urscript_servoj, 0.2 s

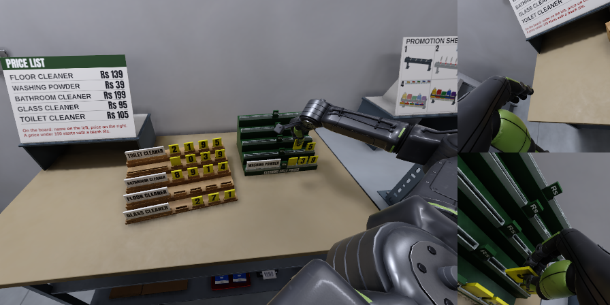R joints 105 94 -110 101 47 -64 40, 408 -623 133, -11 -33 -94, 88 -47 6, 1, tips 15 39 125, 24 54 125, 6 54 126, -10 43 56, -22 42 51. L joints 97 63 -61 115 79 -98 48, 450 275 335, 0 0 -100, -100 0 0, 96, tips 15 12 123, 21 -106 124, 4 -106 125, -13 -107 122, -28 -104 102. Torso joints 410. Base. Head -36 40. Camera 90 -51 568, 62 -45 -64, -59 -81 0
servoj([1.8313, 1.6463, -1.9152, 1.7620, 0.8196, -1.1243, 0.6979]) # right
rq_move(254) # right
set_thumb([0.015, 0.039, 0.125]) # right
set_index([0.024, 0.054, 0.125]) # right
set_middle([0.006, 0.054, 0.126]) # right
set_ring([-0.010, 0.043, 0.056]) # right
set_little([-0.022, 0.042, 0.051]) # right
servoj([1.6924, 1.0962, -1.0565, 2.0044, 1.3783, -1.7024, 0.8359]) # left
rq_move(0) # left
set_thumb([0.015, 0.012, 0.123]) # left
set_index([0.021, -0.106, 0.124]) # left
set_middle([0.004, -0.106, 0.125]) # left
set_ring([-0.013, -0.107, 0.122]) # left
set_little([-0.028, -0.104, 0.102]) # left
set_torso([0.410])
set_base([0.000, 0.000, 0.0000])
set_head([-0.6250, 0.6984])

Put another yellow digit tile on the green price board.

servoj([1.8178, 1.6459, -1.9113, 1.7063, 0.8313, -1.0900, 0.6602]) # right
set_thumb([0.017, 0.049, 0.121]) # right
set_index([0.023, 0.049, 0.123]) # right
set_middle([0.006, 0.049, 0.123]) # right
set_ring([-0.010, 0.042, 0.056]) # right
set_little([-0.021, 0.042, 0.051]) # right
set_base([0.000, 0.000, -0.0001])
